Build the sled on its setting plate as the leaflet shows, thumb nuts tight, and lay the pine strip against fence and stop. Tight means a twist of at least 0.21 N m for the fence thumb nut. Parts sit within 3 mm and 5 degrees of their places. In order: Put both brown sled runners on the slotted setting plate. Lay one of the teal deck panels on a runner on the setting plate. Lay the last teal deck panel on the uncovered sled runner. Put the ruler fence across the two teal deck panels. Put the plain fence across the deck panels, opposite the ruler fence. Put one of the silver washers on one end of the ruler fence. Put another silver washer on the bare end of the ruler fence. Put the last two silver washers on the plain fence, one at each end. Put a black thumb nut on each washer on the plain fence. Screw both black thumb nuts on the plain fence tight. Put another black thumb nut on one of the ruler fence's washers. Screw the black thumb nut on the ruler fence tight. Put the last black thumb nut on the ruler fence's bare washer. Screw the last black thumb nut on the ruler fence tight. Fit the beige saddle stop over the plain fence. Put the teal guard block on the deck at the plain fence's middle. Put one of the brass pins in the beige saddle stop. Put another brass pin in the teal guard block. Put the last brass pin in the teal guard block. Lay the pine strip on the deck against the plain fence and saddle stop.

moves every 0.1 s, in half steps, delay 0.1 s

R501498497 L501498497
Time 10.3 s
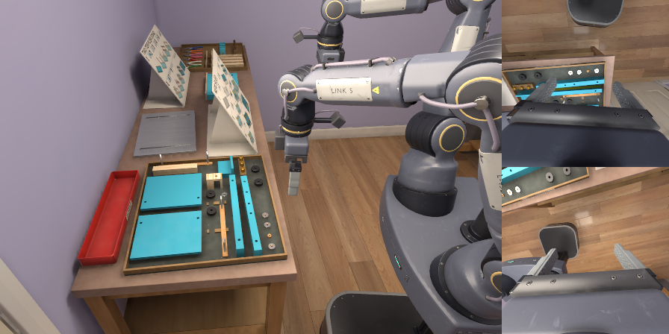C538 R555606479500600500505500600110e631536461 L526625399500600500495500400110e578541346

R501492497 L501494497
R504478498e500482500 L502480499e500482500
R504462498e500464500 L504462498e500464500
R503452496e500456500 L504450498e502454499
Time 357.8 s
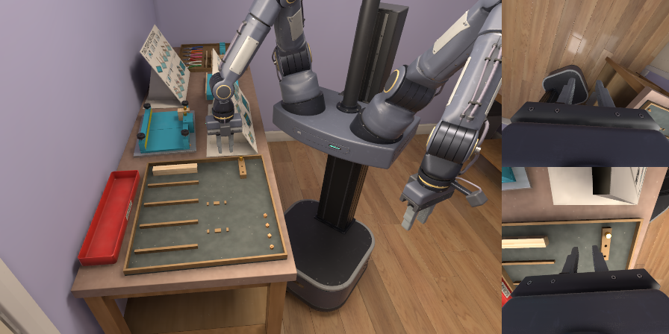C538 R482659474500600500599500516025e521534483 L598646381500600500410500457039e630530424

R557502525500508500500
R531500514
R509500505
hold
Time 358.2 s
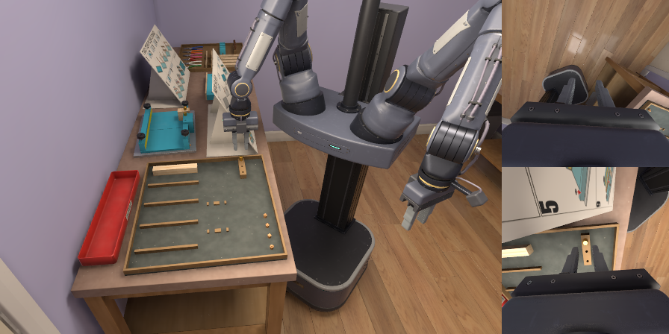C538 R493659478500600500599500511025e527531486 L598646381500600500410500457039e630530423

hold
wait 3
R499500503
hold
hold
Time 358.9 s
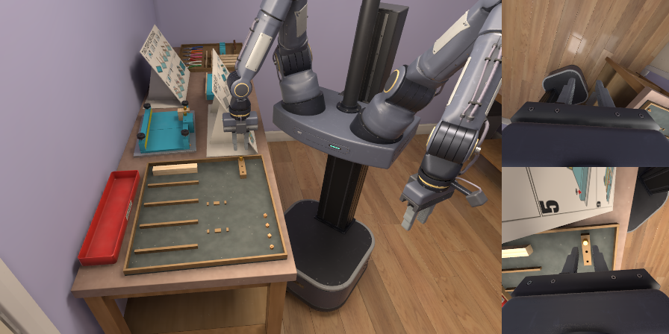C538 R492660478500600500599500512025e526531486 L598646381500600500410500457039e630530423

R500518504
R501536506499500498500
R500540504
R501536502
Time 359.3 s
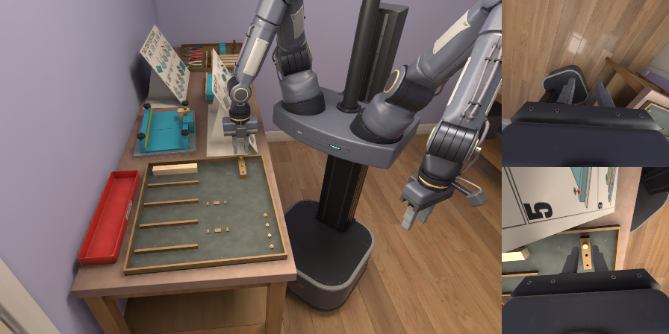C538 R492665478501600500599499511025e522533484 L598646381500600500410500457039e630530423

R501530502
R502524504
R499512503
R501502502
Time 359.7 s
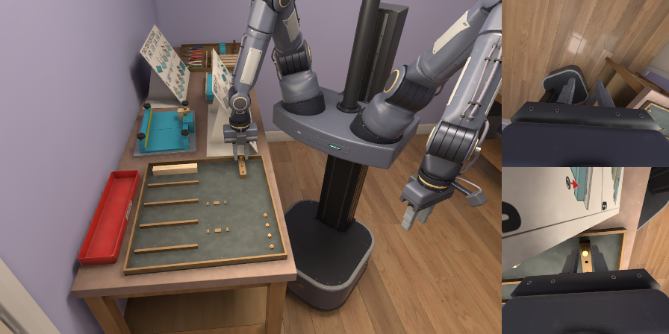C538 R493671479501600500599499512025e515537481 L598646381500600500410500457039e630530424

hold
R501500502498500501482
hold
hold
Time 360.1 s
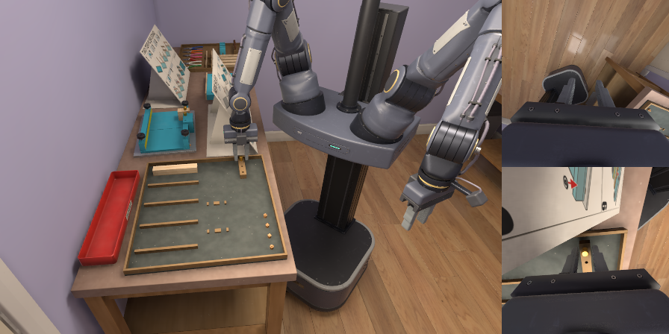C538 R493671478500600499599500511025e514537482 L598646381500600500410500457039e630530424

hold
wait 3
R499498503500500500495
hold
hold
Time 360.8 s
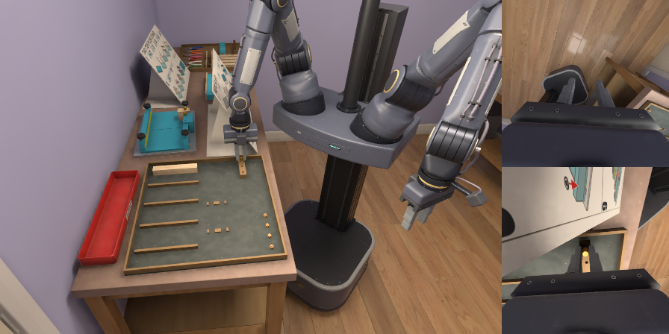C538 R492671478501600499599500512012e514537482 L598646381500600500410500457039e630530424

hold
R501474502
R501448502
R499434503
R497430504
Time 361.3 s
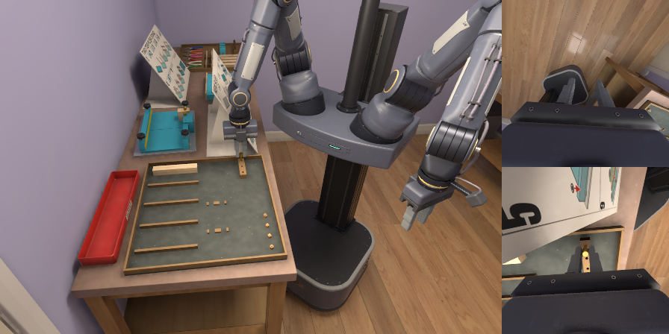C538 R492666478501600499599500512012e519534484 L598646381500600500410500457039e630530424

R495426503
R491422500
R484420499
R477420498
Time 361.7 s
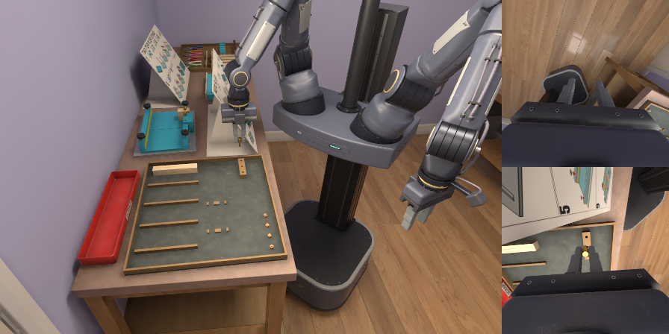C538 R491649478501600499599500512012e533526492 L598646381500600500410500457039e630530423

R465418497
R453418494
R438424493
R427432492
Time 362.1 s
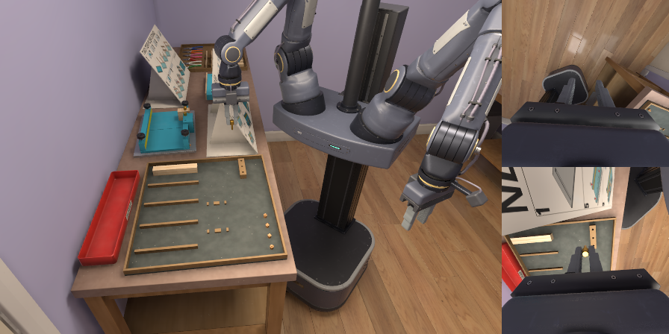C538 R484632477501600499599500511012e539522500 L598646381500600500410500457039e630530423

R412440494500498500500
R403454499
R401470516500498500500
R401488535
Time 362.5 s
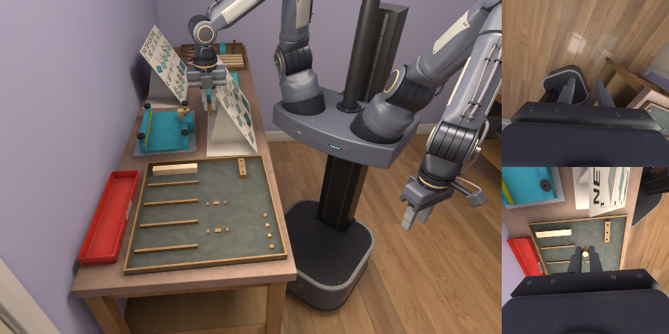C538 R466619476501600500599499512012e530523499 L598646381500600500410500457039e630530423

R415512558
R433532576499498503500
R451546587
R467556590
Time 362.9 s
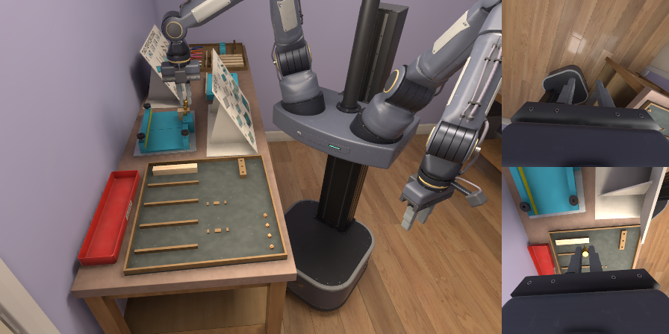C538 R447621487501600500599499513012e515526499 L598646381500600500410500457039e630530424

R474562591500500500500
R480562590
R484560588500498500500
R484562590
